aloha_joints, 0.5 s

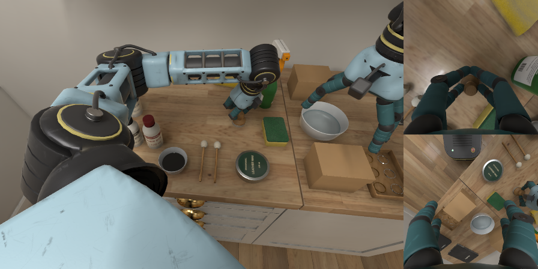R joints 126 -11 -117 61 -42 83 149, 466 93 1121, 0 0 -100, 0 100 0, 112, tips 19 -66 131, 19 66 131, -19 66 131, -19 -66 131. L joints 53 59 -59 105 -126 99 34, 483 351 920, 10 30 -95, 99 -8 8, 0, tips 19 5 131, 19 -7 131, -19 -19 131, -19 21 131. Torso joints 725. Camera 101 60 1416, 38 46 -80, 77 -63 0
[0.920, 1.029, -1.029, 1.824, -2.192, 1.730, 0.597, 0.00, 0.019, 0.005, 0.131, 0.019, -0.007, 0.131, -0.019, -0.019, 0.131, -0.019, 0.021, 0.131, 2.205, -0.187, -2.045, 1.058, -0.736, 1.450, 2.605, 1.00, 0.019, -0.066, 0.131, 0.019, 0.066, 0.131, -0.019, 0.066, 0.131, -0.019, -0.066, 0.131, 0.725]

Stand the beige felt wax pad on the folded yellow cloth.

[0.943, 1.038, -1.013, 1.838, -2.171, 1.761, 0.590, 0.00, 0.019, 0.003, 0.130, 0.019, -0.004, 0.129, -0.019, -0.015, 0.130, -0.019, 0.017, 0.130, 2.205, -0.187, -2.045, 1.059, -0.736, 1.449, 2.605, 1.00, 0.019, -0.066, 0.131, 0.019, 0.066, 0.131, -0.019, 0.066, 0.131, -0.019, -0.066, 0.131, 0.725]
